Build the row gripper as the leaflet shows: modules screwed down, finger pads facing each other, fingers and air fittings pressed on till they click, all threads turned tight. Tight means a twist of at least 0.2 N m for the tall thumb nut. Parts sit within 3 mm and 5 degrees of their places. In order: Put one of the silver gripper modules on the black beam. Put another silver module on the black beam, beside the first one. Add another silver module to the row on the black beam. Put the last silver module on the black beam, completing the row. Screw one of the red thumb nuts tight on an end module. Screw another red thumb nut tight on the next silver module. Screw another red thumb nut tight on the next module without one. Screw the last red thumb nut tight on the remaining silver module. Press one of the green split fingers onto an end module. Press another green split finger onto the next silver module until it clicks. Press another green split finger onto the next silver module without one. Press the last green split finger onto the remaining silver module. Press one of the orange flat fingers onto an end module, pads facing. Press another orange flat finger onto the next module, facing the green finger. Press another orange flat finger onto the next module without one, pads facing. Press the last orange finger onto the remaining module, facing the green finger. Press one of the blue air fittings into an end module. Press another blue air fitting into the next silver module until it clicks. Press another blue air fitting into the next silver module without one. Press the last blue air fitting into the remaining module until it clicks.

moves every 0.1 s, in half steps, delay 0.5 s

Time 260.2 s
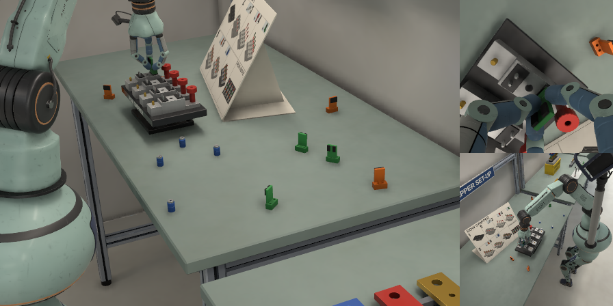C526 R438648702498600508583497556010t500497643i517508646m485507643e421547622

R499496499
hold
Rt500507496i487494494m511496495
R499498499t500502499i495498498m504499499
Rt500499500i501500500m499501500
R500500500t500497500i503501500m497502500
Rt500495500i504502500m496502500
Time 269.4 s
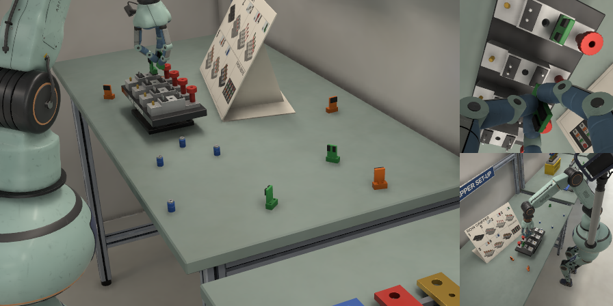C526 R445641688504600502595495530011t500493641i515501644m483504645e421540613

R497494497506502489500
R496498496508504482500
R495504497510506475500
R496506498508504476500
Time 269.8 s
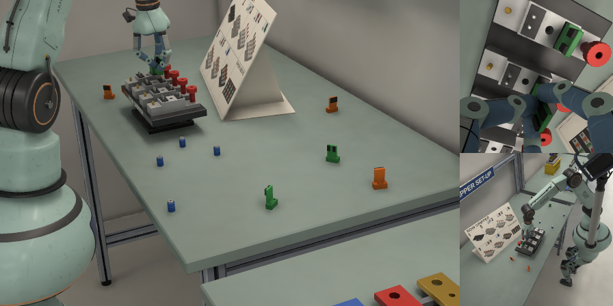C526 R445643688504600502595495531011t500493641i515501644m483504645e421540614

R497504500507502483500
R499502499503502492500
hold
hold
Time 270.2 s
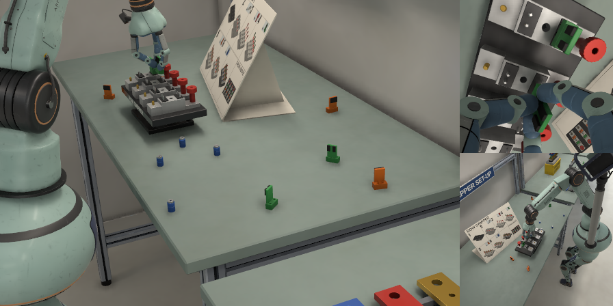C526 R445643688517598507594482527011t500493641i515501644m483504645e418537611

hold
R501504501
R501508501
R501510501
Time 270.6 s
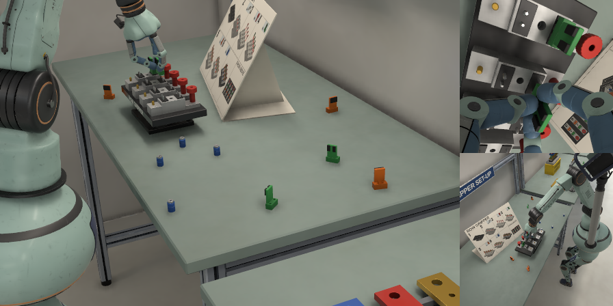C526 R445644688525596510593473525011t500493641i515501644m483504645e416536610

R500510500
R500510500
R500508500
R500508500
R500510500
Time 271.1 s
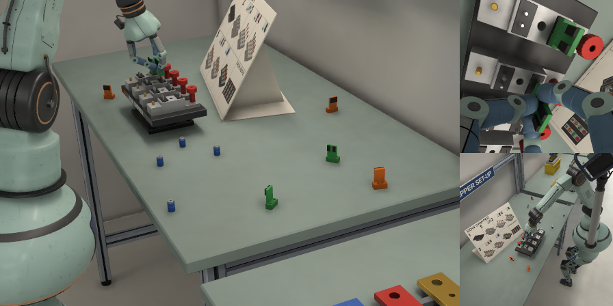C526 R445645688525596510593474525011t500493641i515501644m483504645e416537611

hold
hold
hold
R500504500t500501499i482498491m517495491
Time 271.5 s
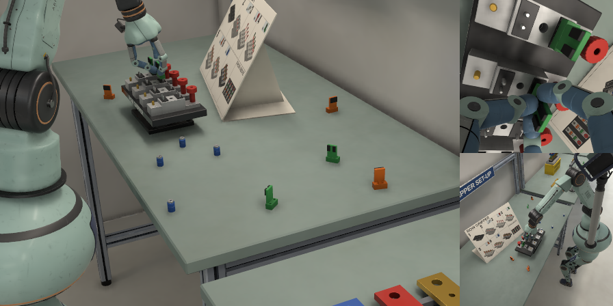C526 R445647688525596510593473525011t500493641i515501644m483504645e416538612

R500508500t500502499m518495491
R500514500
R500518500500500500500
R500518500
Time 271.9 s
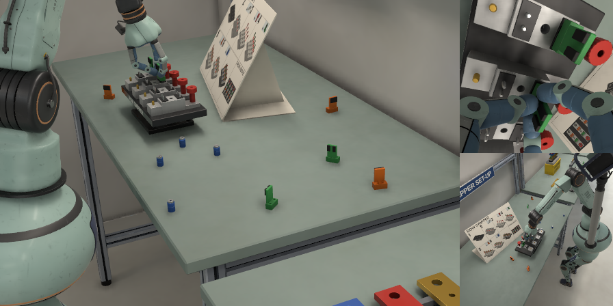C526 R445648688525596510593473525011t500493641i515501644m483504645e416538612

R500518500
hold
R500520500
hold
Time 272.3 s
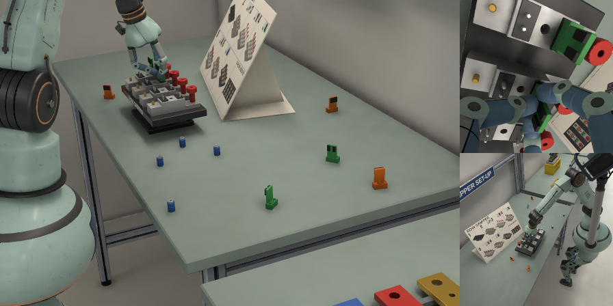C526 R445648688525596510593473525010t500494641i515500644m483504645e416538612

Rt500500501i483499493m516496493
Rt500498501i485500494m515496494
Rt500497502i487501496m513498496
Rm512498496
R501502501500500500500t500494503i493504500m507501499
R501504501499500501500m506501500
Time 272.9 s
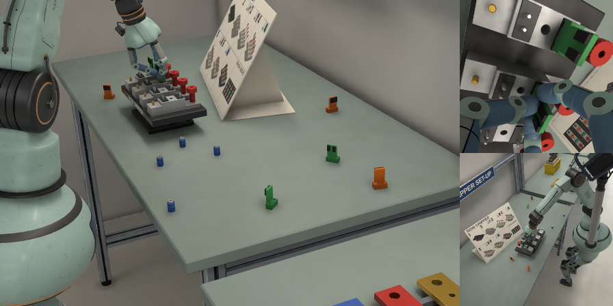C526 R445649688526596511593472525011t500493641i516501643m483505644e416538612

R501504499i492503499m507500499
R500500500500500500500t500499500i491502498m509499498
Rt500501499i490501496m510498496
Rt500502499i489500496m511497496
Rt500503499i488500495m512497495
Rt500503498i487499494m513496494
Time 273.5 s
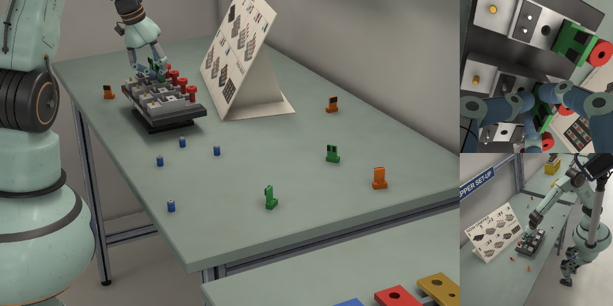C526 R445648688525596510593473525016t500488644i516502645m483506645e416538612

Rt500503499i486499494m514496494
R501500501t500503498i485498493m515495493
R501496501i484498493m516495492
R500494500t500503498i483498492
Ri482498492m518495491
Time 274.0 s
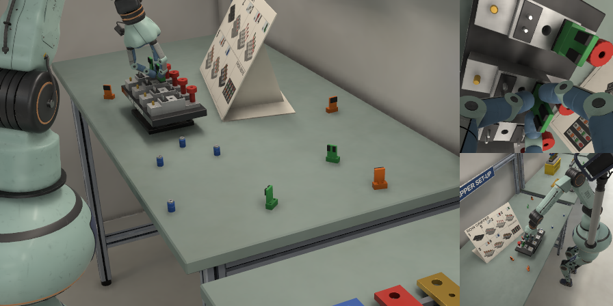C526 R445648688526596510593472525013t500490642i516502645m483506645e416538612

Rt500502499i482498491
hold
Rm518495491
hold
hold
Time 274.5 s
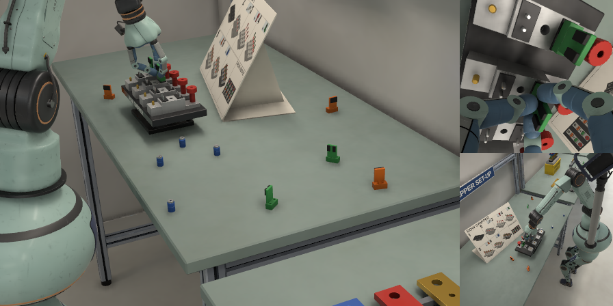C526 R445648688526596510593473525011t500493641i515501645m483505645e416538612

R500492500
hold
hold
Ri487496493m515495493
R497496500t500501500i494500498m506499498
Rt500499500i501501500m499501500
Rt500497500i503502500m498502500
Rt500495500i504503500m497503500
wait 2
R501502499t500495502i502504501m500501500
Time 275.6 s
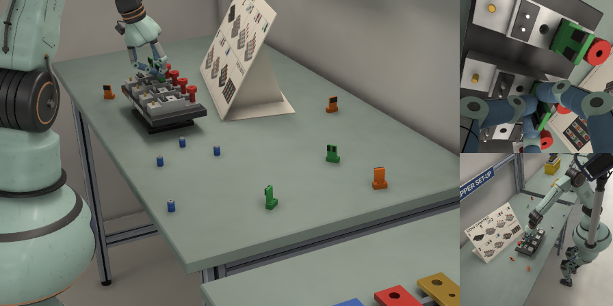C526 R445648688526596510593473525012t500493641i516500645m482504646e416538612

Rt500493503i501506501m501503500
Rt500492504i501507501
R500502500t500493503m500503500
R500504500i500504501m500502501
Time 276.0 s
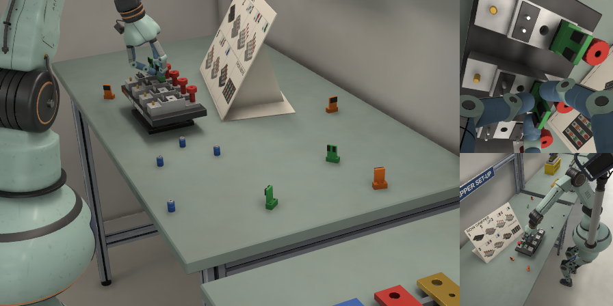C526 R445647688526596511593472525020t500488641i519502645m479507646e416538612

Rt500497501
hold
hold
R501482499
